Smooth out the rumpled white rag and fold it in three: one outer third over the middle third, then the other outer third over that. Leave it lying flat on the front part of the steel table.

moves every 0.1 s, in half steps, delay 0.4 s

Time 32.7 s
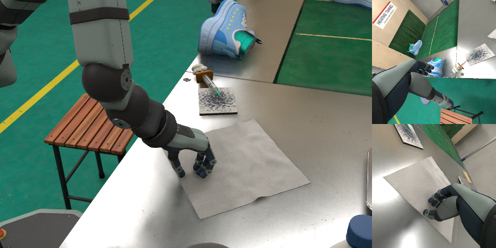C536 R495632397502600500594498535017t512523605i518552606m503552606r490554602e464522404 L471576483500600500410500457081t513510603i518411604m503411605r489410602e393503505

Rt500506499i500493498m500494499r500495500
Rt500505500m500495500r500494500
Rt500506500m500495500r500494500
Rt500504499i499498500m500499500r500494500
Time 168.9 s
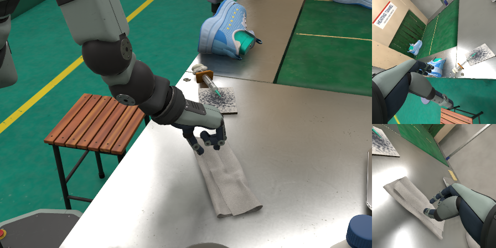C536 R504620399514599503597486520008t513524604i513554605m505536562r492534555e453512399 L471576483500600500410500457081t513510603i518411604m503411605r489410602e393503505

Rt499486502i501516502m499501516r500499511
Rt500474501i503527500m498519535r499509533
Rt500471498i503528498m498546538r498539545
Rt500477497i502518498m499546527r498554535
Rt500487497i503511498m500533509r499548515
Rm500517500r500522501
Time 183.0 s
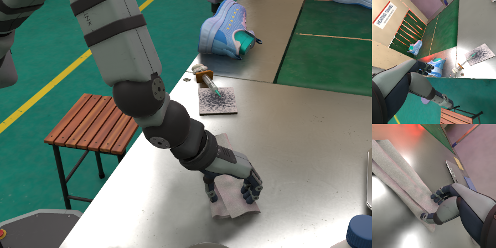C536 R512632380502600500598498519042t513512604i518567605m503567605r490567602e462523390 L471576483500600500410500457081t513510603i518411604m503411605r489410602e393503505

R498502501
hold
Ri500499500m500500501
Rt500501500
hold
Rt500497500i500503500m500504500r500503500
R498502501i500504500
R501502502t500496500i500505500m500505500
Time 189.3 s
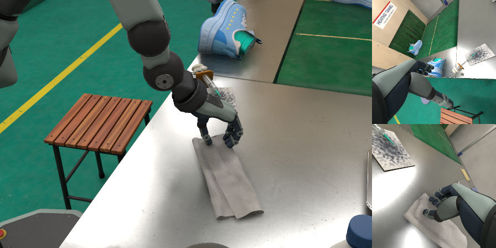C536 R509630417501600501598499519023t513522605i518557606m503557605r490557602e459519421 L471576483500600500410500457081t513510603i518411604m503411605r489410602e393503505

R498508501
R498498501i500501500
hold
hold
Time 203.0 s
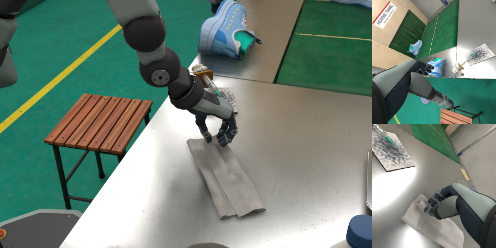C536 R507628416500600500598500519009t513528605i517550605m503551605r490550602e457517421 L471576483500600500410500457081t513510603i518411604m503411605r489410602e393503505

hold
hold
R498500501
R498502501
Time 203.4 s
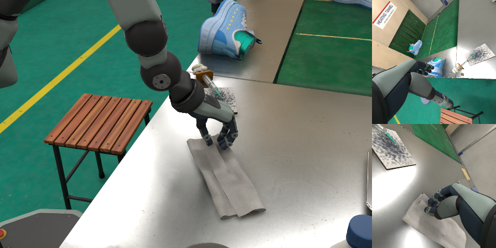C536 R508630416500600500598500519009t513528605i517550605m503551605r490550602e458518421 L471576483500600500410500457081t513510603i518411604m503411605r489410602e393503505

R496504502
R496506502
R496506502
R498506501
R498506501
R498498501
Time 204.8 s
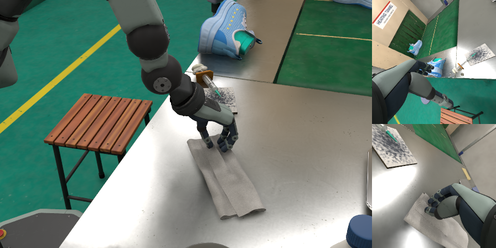C536 R508632416500600500598500519009t512528604i517550605m503550605r490550602e460519421 L471576483500600500410500457081t513510603i518411604m503411605r489410602e393503504

hold
R498502501
R498502501
Rt501500500i500501500
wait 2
R496502500t500496500i500504500m500503500r500503500
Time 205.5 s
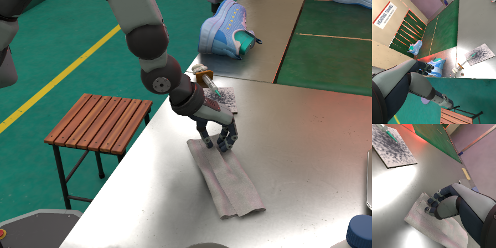C536 R508632416500600500598500519009t512528604i518550606m503550605r490550602e460520421 L471576483500600500410500457081t513510603i518411604m503411605r489410602e393503505

R491502499t500492500i499509500m500508501r500507500
R487500499t500487500i499514500m500512501r500508500
R487500499t500483500i499517499m500516500r500511500
R487502499t500481499i500519498m500518499r500512500
R486502497t500481498i500518498m501518498r500510500
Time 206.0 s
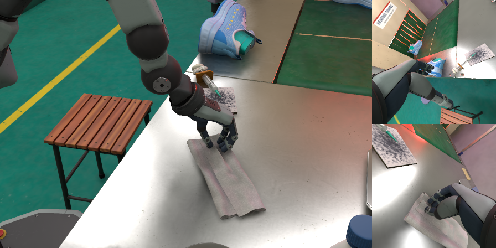C536 R508632416500600500598500519009t513528604i518550605m503551605r490551602e460520421 L471576483500600500410500457081t513510603i518411604m503411605r489410602e393503504

R488500496i500514499m501514499r500507500
R488500498t500499500i500503500m500507500r500503500
R489500500t500508501i500493501m500497501r500497500
Rt500503502i500494502m499498502r500501500
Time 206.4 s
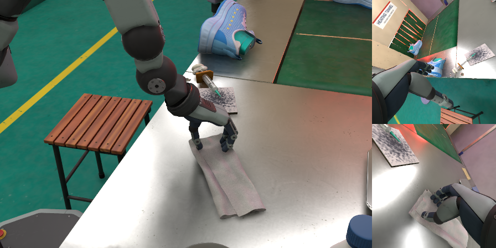C536 R505632416500600500598500519041t513513604i517567604m503566605r490563602e459519420 L471576483500600500410500457081t513510603i518411604m503411605r489410602e393503504

Rt500503501i500493502m500495502
Rt500503500m500495501
hold
R497504499501500502500t500499500i501500500m500498500
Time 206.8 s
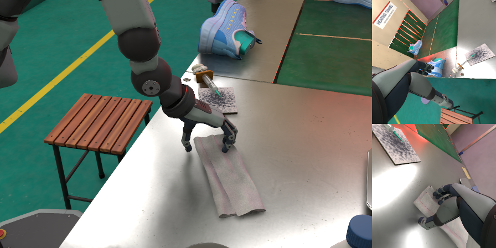C536 R503632415500600500598500519060t513504604i517577604m504578604r490569602e459519420 L471576483500600500410500457081t513510603i518411604m503411605r489410602e393503505

Rt500502500i500498500m500499500r500496500
R496502500t500503500
R498496501500500500500
R498488501i500498500m500499500
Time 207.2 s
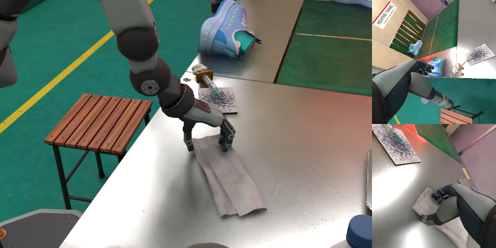C536 R503632415501600500598499519050t513509604i517571606m504573605r489570602e459519420 L471576483500600500410500457081t513510603i518411604m503411605r489410602e393503505

R498482501i500498500m500498500r500498500
R496476502501502502500t500498500i501500500m500498500r500504500
R494478502
R498504501499500498500i500501500
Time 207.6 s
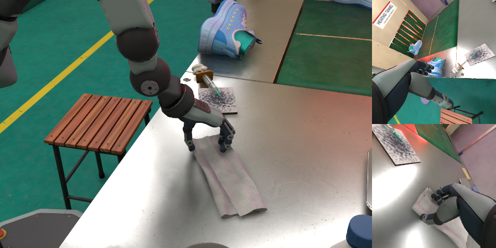C536 R503631415501600500598499519047t513511604i517570606m504572605r489566602e459518419 L471576483500600500410500457081t513510603i518411604m503411605r489410602e393503504

R499512498499498498500
R500506500
hold
hold
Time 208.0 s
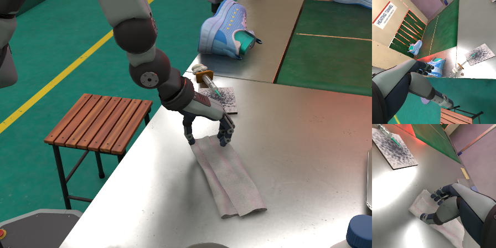C536 R503628416500600501598500518046t513510604i518569606m504570605r489568602e456515419 L471576483500600500410500457081t513510603i518411604m503411605r489410602e393503505

R496488500t500498500i500502500m500502500r500502500
R495478498t500494500i500505500m500505500r500505500
R492468497t500491500i500509500m500508500r500509500
R491462495t500489500i500511500m500510500r500511500
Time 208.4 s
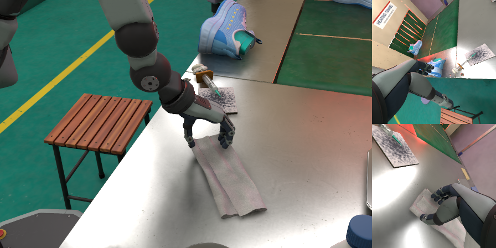C536 R503629415500600501598500519047t513510604i517569606m504570605r489570602e457517419 L471576483500600500410500457081t513510603i518411604m503411605r489410602e393503505

R491458495t500488500i500510500m500511500r500511500
R491456493500498500500t500489499i500508499m500512500r500511500
R488452487500494500500t500492499i500507499r500508499
R486448482500492500500
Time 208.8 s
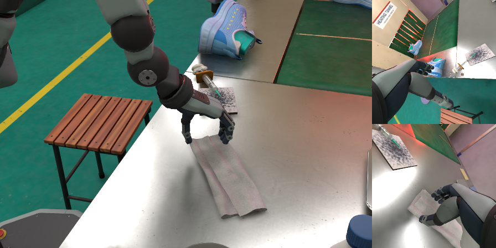C536 R503626415500600501598499519057t513505604i517574606m504574605r489575603e454514419 L471576483500600500410500457081t513510603i518411604m503411605r489410602e393503505

R486448477500492500500
R486450477498492501500r500501500e461480494
R486450477498492501500e464484513
R485450478500492500500e467488516
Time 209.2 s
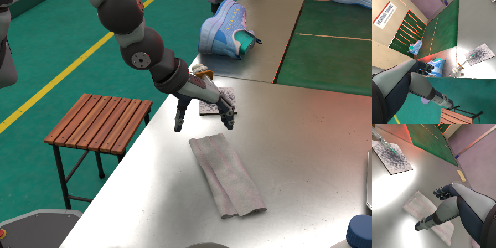C536 R501616413501600501598499521080t513492604i518586605m504588605r489588603e446507416 L471576483500600500410500457081t513510603i518411604m503411605r489410602e393503505

R482452477500494500500e472490511
R481456475500494500500e477492512
R482460477500494500500e483494511
R485466480500494500500e487498512
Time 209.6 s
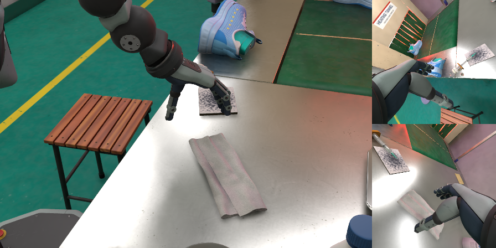C536 R499605408500600500596500527080t512490603i518589604m504589605r489590602e437502414 L471576483500600500410500457081t513510603i518411604m503411605r489410602e393503505

R489472483500496500500e495500509
R491478484500496500500
R494488492
hold
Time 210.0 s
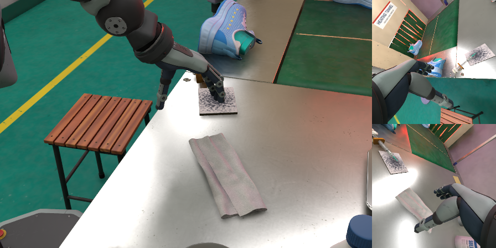C536 R495596403500600500595500532080t513489603i518589604m504589605r489590602e431500417 L471576483500600500410500457081t513510603i518411604m503411605r489410602e393503505

hold
hold
hold
hold
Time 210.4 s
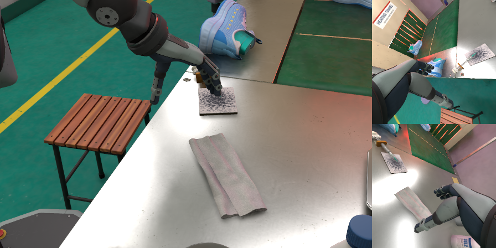C536 R494592400501600500594499534080t513489603i518589604m504589605r489590602e429500417 L471576483500600500410500457081t513510603i518411604m503411605r489410602e393503505

hold
hold
hold
hold
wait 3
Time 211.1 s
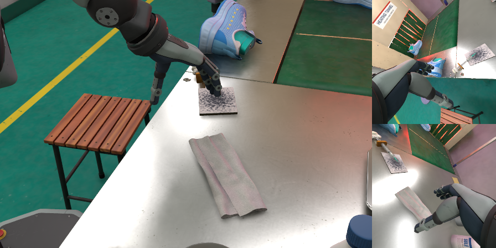C536 R494592400500600500594500534080t513489603i518589604m504589605r489590602e429500417 L471576483500600500410500457081t513510603i518411604m503411605r489410602e393503505

hold
hold
hold
hold
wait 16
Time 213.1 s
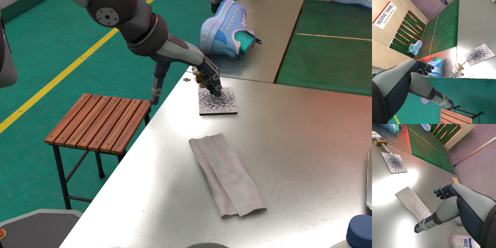C536 R494592400500600500594500534080t513489603i518589604m504589605r489590602e429500417 L471576483500600500410500457081t513510603i518411604m503411605r489410602e393503505

hold
hold
hold
hold
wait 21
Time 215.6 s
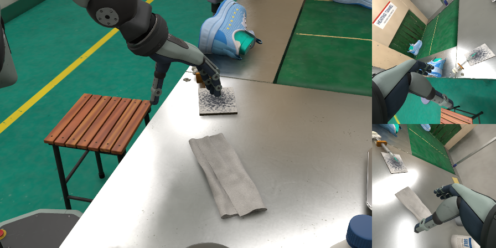C536 R494592400500600500594500534080t513489603i518589604m504589605r489590602e429500417 L471576483500600500410500457081t513510603i518411604m503411605r489410602e393503505

hold
hold
hold
hold
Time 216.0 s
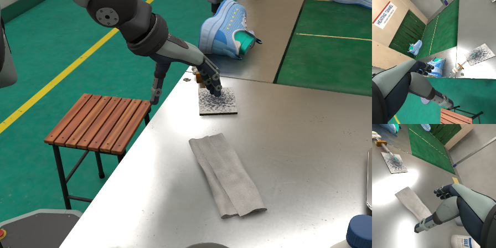C536 R494592400500600500594500534080t513489603i518589604m504589605r489590602e429500417 L471576483500600500410500457081t513510603i518411604m503411605r489410602e393503505

hold
hold
hold
hold
